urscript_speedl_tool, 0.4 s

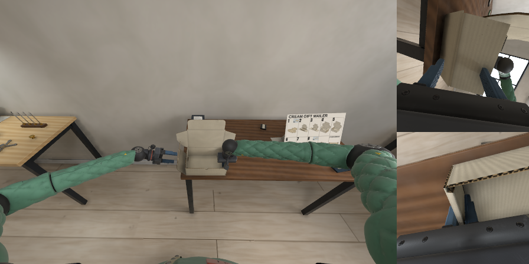R 173 745 508, 0 99 13, -100 0 0, 8. L -155 676 512, 93 35 13, 36 -93 0, 73. Base. Head 0 41. Camera 776, 0 67 75, 100 0 0

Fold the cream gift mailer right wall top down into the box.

speedl(in_tool([0.000, -0.002, 0.000, 0.00, 0.00, 0.00]), a=5) # right
rq_move(242) # right
speedl(in_tool([-0.002, 0.003, 0.005, 0.00, 0.00, 0.00]), a=5) # left
rq_move(86) # left
set_base([0.000, 0.000, 0.000])
set_head([0.00, 0.00])
